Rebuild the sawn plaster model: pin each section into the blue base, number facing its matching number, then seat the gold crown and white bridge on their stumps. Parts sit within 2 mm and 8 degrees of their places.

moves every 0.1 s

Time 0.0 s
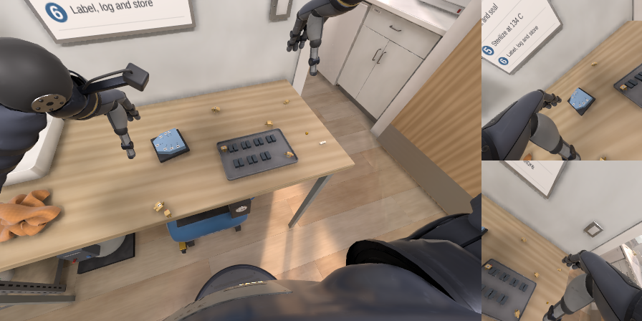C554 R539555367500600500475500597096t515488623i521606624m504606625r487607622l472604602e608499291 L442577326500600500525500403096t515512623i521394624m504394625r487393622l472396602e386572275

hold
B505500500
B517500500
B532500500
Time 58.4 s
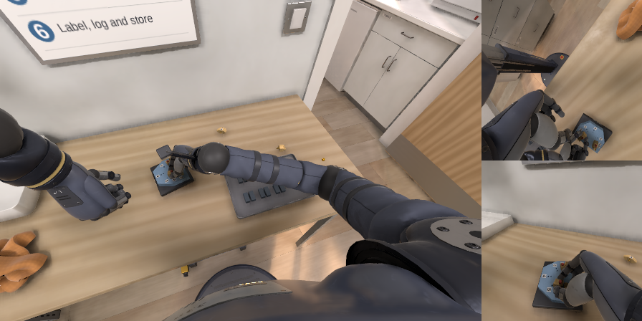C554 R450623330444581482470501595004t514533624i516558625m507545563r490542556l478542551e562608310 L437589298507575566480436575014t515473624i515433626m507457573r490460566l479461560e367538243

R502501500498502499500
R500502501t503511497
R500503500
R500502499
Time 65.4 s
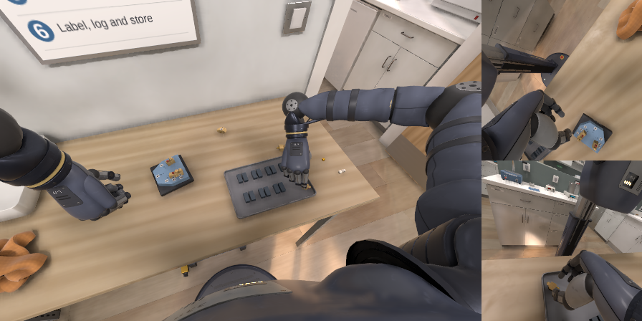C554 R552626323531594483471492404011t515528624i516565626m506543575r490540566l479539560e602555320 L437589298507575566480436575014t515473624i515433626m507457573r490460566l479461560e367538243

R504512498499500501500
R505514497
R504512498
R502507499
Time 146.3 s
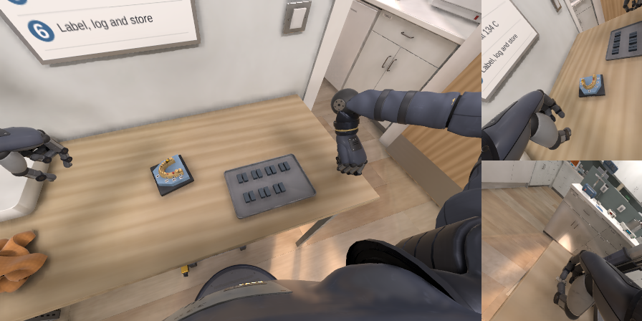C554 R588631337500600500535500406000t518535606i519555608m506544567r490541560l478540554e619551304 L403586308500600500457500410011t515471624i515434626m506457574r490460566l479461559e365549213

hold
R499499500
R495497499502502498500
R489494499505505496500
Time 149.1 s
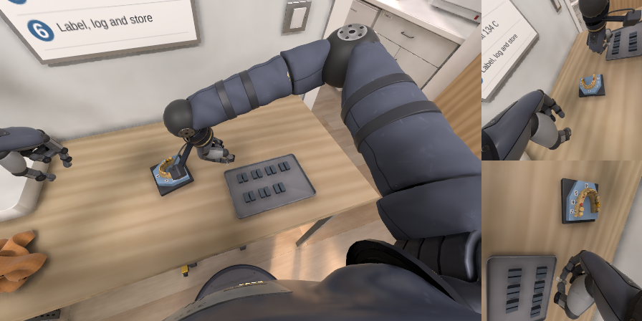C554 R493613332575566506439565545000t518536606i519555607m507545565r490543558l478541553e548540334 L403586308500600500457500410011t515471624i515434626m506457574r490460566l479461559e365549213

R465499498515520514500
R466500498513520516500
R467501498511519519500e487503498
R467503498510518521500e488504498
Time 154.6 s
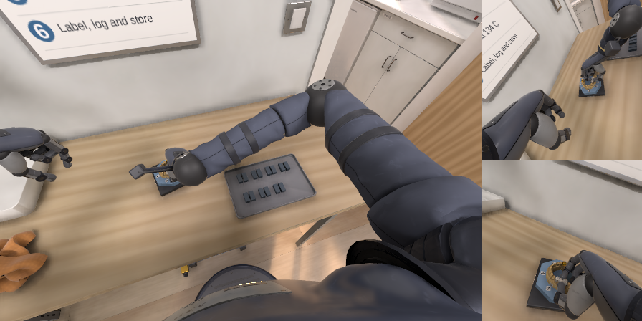C554 R448626330464593500471490595000t518536606i519555607m507545565r490543558l478541553e546563333 L403586308500600500457500410011t515471624i515434626m506457574r490460566l479461559e365549213

Rt499503499
hold
hold
R500502501500500501500
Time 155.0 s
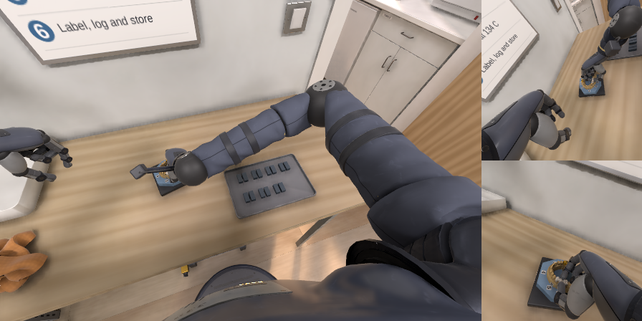C554 R448626330464593498471490595000t517536606i519555607m507545565r490543558l478541553e547563333 L403587308500600500457500410011t515471624i515434626m506457574r490460566l479461559e365549213

R500503501500500502500
R500504501500501502500
R500505501500501502500
hold
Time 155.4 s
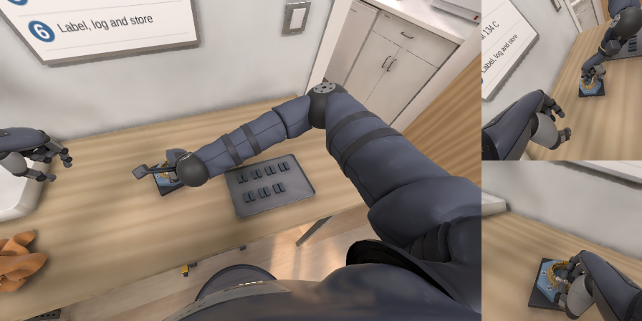C554 R448627330461592499472489595000t517536605i519555607m507545565r490543558l478541553e547565333 L402586308500600500457500410011t515471624i515434626m506457574r490460566l479461559e364549213

hold
R500503501e500497501
R500501500
hold
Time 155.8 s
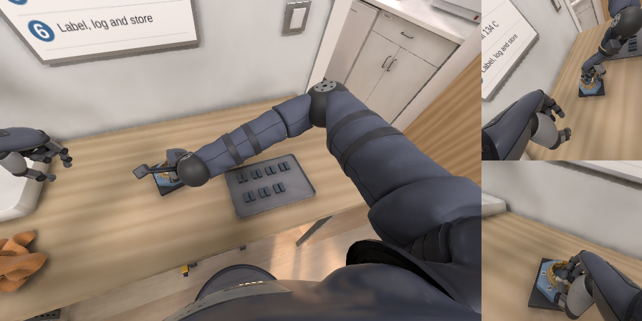C554 R448626330461592499472489595000t517536606i519555607m507545565r490543558l478541553e547563333 L403586308500600500457500410011t515471624i515434626m506457574r490460566l479461559e365549213

R500501500
hold
hold
Rt500501500i500498499
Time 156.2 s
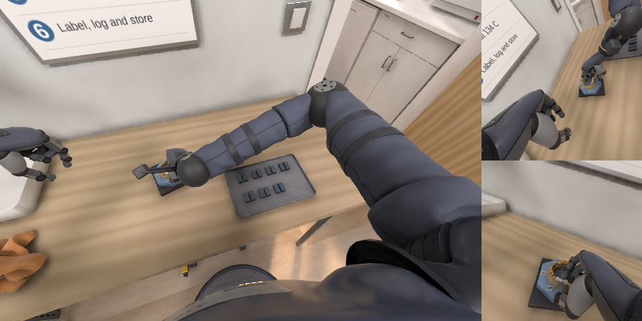C554 R448626330461592499472490595000t517536606i519555607m507545565r490543558l478541553e547563333 L403586308500600500457500410011t515471624i515434626m506457574r490460566l479461559e365549213

Rt500500499i500499500
Rt500498500i500502500
Rt500497501i500503500
Rt500496501i500504500
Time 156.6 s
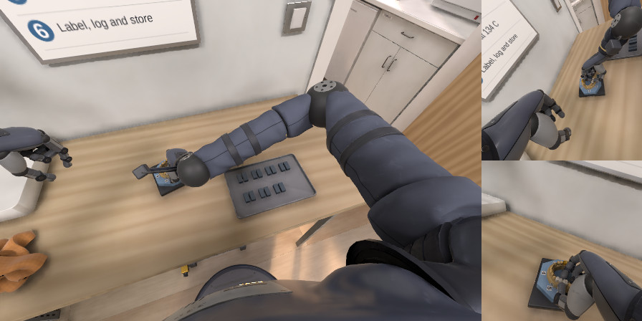C554 R448626330461592499472490595002t518535605i519558608m507545565r490543558l478541553e547563333 L403586308500600500457500410011t515471624i515434626m506457574r490460566l479461559e365549213

Rt500493501i499507500m500499502r500500502l500500502
Rt500492501m500499505r500498503
Rt499493502m500500506r500499503l501497503
Rt500500501m500500506r500497504l501498503
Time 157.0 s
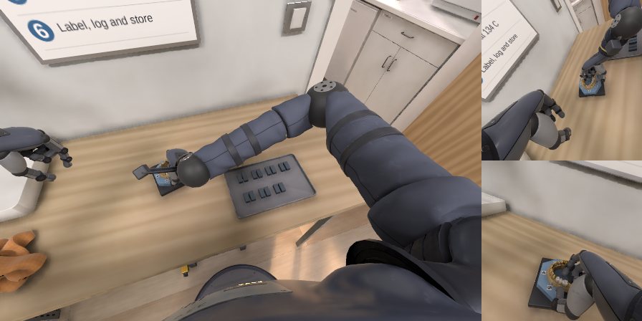C554 R448627330461592498472490595013t517526607i518564608m507544570r490541561l479539555e547564333 L403586308500600500457500410011t515471624i515434626m506457574r490460566l479461559e365549213

Rm500500505l500500503
R500499500t500503499r500499503l500500503
R500498500r500500502
R500495500
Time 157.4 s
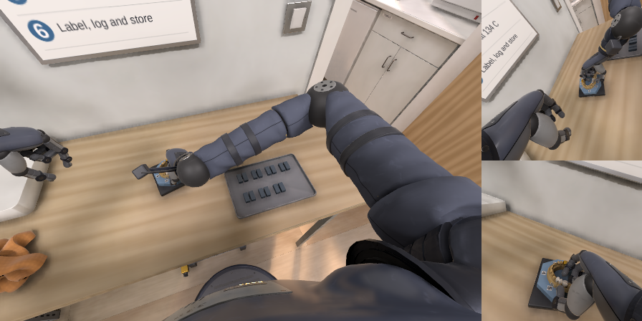C554 R448626330461592499472490595010t517530606i518564608m507544574r490539565l478539559e547563333 L403586308500600500457500410011t515471624i515434626m506457574r490460566l479461559e365549213

R501492500r500501502l500500501
R501491500
R501491500
R500493500
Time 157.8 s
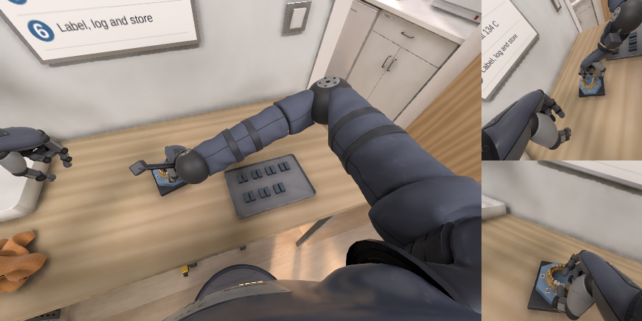C554 R448622330461592499472489595010t517530606i518564608m507544574r490540566l478539559e548562333 L403586308500600500457500410011t515471624i515434626m506457574r490460566l479461559e365549213

R500497500l501500500
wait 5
R500499500
R500495500
R501490500
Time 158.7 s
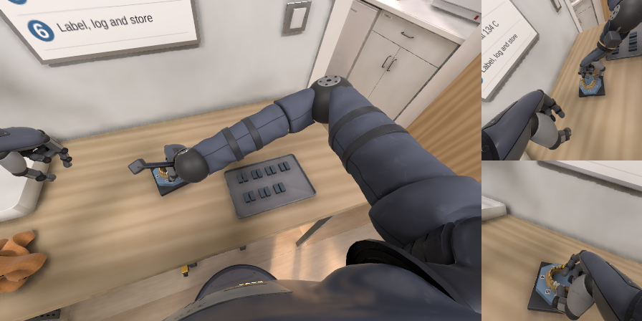C554 R448621330461592499472490595010t517530606i518564608m507544574r490540566l479539559e548561334 L403586308500600500457500410011t515471624i515434626m506457574r490460566l479461559e365549213

R504484501500499500500e505486502
R510479502500498499500
R521477504501496497500
R531478505501493496500
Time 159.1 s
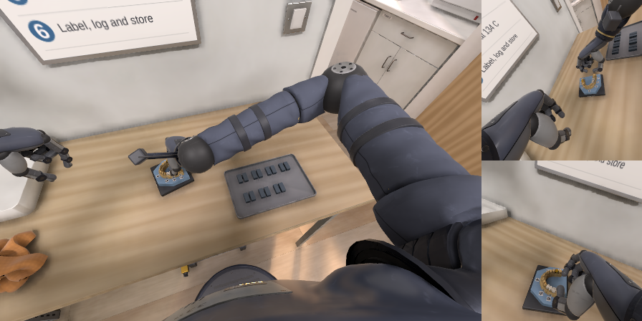C554 R453613331463593498468489594010t517530606i518564608m507544574r490540566l479539559e554554335 L403587308500600500457500410011t515471624i515434626m506457574r490460566l479461559e365549213

R542480507502491495500e546473498
R550482509502490494500e553473493
R553484509502490494500e558476487 Le500499500
R553485509502490494500e558477482
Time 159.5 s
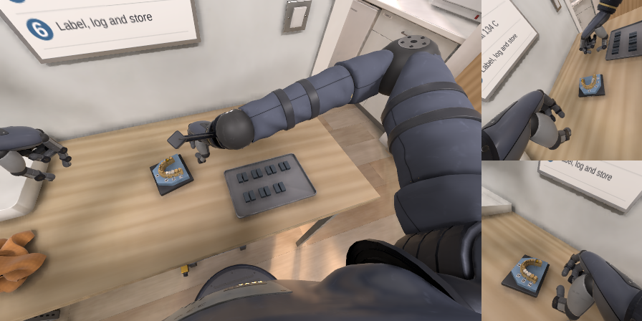C554 R471605334470595496456490589010t517530606i518564608m507544574r490540566l479539559e577542331 L403586308500600500457500410011t515471624i515434626m506457574r490460566l479461559e365548213

R553486511502489493500e557479477
R553486512502489493500e554483472
R553485513502490493500e551485468
R554485513502490493500e549489464
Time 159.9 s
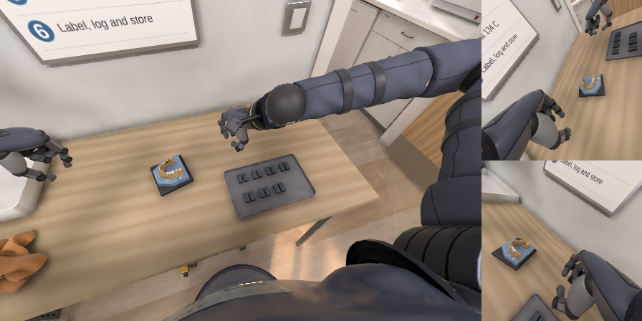C554 R498598339482598496440492580010t517530606i518564608m507544574r490540566l479539559e601535319 L403586308500600500457500410011t515471624i515434626m506457574r490460566l479461559e365548213

R554485510502489494500e545495461
R553486507502489494500e542501460
R554486506503489493500
R554487505503489493500
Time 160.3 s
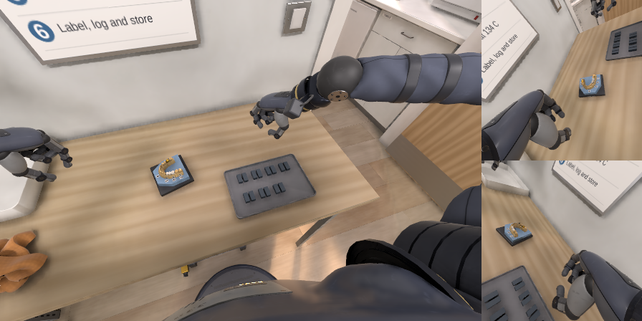C554 R523592343491600498427495569010t517530606i518564608m507544574r490540566l479539559e620536301 L403587308500600500457500410011t515471624i515434626m506457574r490460566l479461559e365548213

R548488504502490493500
R540489504501492494500
R528491504501494495500
R517495503
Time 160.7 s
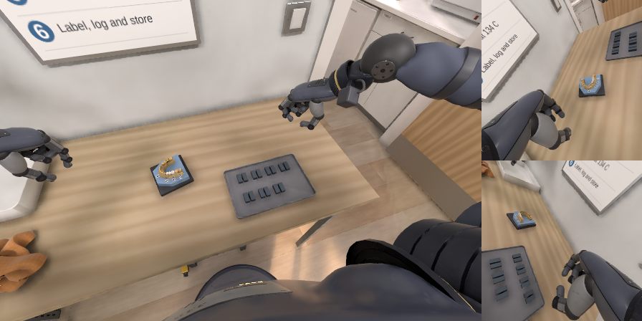C554 R540587344499600500419499559010t517530606i518564608m507544574r490540566l479539559e629541289 L402587308500600500457500410011t515471624i515434626m506457574r490460566l479461559e364548213

R508498502500498498500
R503499501500499499500
hold
hold
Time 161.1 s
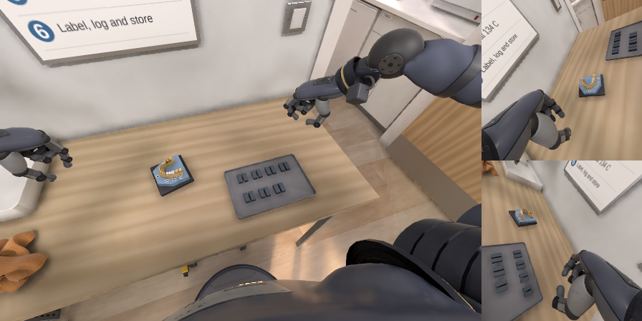C554 R543587345500600500418500558010t517530606i518564608m507544574r490540566l479539559e630542288 L403587308500600500457500410011t515471624i515434626m506457574r490460566l479461559e365548213

hold
hold
hold
hold
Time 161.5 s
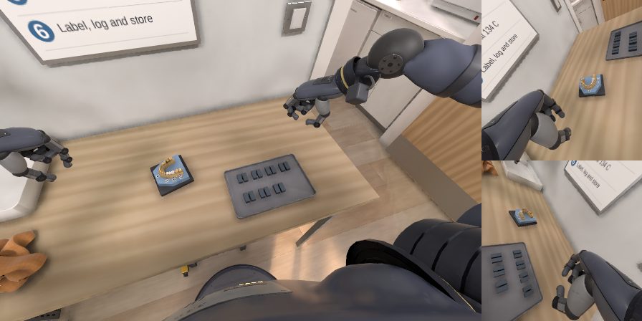C554 R543587345500600500419500558010t517530606i518564608m507544574r490540566l479539559e630542288 L403587308500600500457500410011t515471624i515434626m506457574r490460566l479461559e365548213

hold
hold
hold
hold
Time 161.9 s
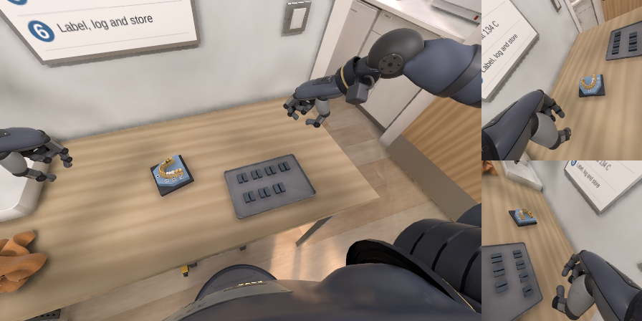C554 R543587345500600500419500558010t517530606i518564608m507544574r490540566l479539559e630542288 L403587308500600500457500410011t515471624i515434626m506457574r490460566l479461559e365548213

done
